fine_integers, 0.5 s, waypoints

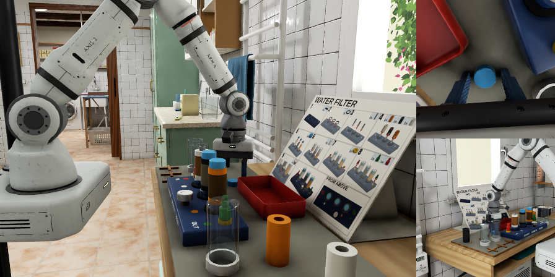R 531 121 24, 0 0 -100, -97 22 0, 48. Base. Camera 422 -761 309, 4 98 -18, 100 -4 0
53146,12060,2407,19581,-24557,-49,4800,0,0,0

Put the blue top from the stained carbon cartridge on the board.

52057,9179,13374,17349,-26219,-25,4864,1,0,7
